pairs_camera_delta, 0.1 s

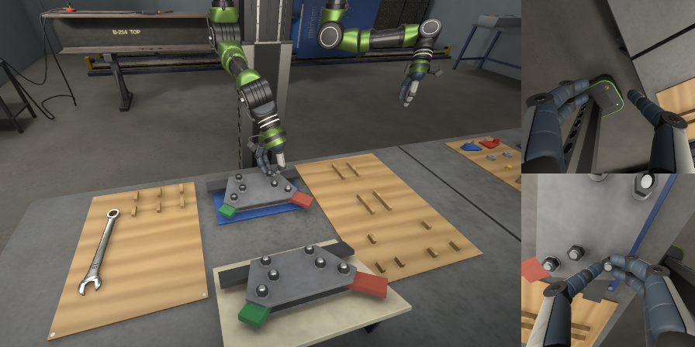R 29 -10 773, -4 79 61, -67 -47 57, 11, tips 0 -16 144, 12 12 145, -12 12 145. L 577 -294 981, -4 77 64, -30 60 -74, 55, tips 0 37 146, 12 -35 146, -12 -36 146. Base. Camera 537, 4 -77 -63

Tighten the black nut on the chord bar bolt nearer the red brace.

R: position x=+0 y=-2 z=-2 rotation rx=+0.2 ry=-24.1 rz=-18.1 grip=+6 thumb thumb_x=+0 thumb_y=-3 thumb_z=-1 index index_x=+0 index_y=+4 index_z=+0 middle middle_x=+0 middle_y=+4 middle_z=+0 | L: position x=+0 y=+0 z=+1 rotation rx=-0.1 ry=+0.0 rz=+0.0 grip=+1 index index_x=+0 index_y=+0 index_z=+0 middle middle_x=+0 middle_y=+0 middle_z=+0 | base forward=+0 left=+0 turn_left=+0.0
